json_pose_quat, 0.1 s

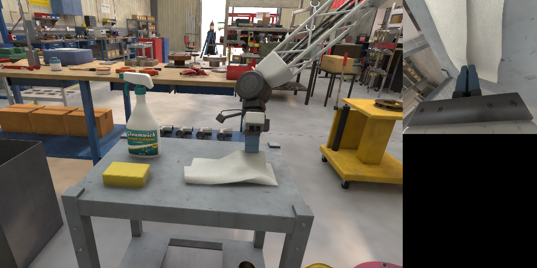R 522 645 63, -37 37 -85, 60 -60 -53, 2. Camera 129 1180 385, 70 -60 -39, -64 -77 3
{"arm": {"position": [0.522, 0.645, 0.063], "rotation": [0.253, -0.888, -0.369, 0.104], "gripper": 0.002}}

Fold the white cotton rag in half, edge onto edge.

{"arm": {"position": [0.530, 0.617, 0.038], "rotation": [0.321, -0.866, -0.359, 0.134], "gripper": 0.000}}
